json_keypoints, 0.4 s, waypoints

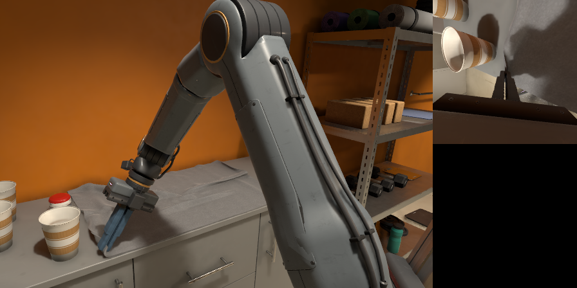R 573 -301 886, 38 38 -85, -59 -60 -53, 4. Camera 190 274 1349, 17 -94 -28, -98 -19 3
{"arm": {"points": [528.2, -345.7, 987.3, 580.5, -293.2, 892.2, 565.9, -308.0, 879.2]}}

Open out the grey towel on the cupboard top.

{"arm": {"points": [527.8, -346.1, 989.4, 586.1, -287.4, 899.7, 559.8, -314.3, 876.0]}}
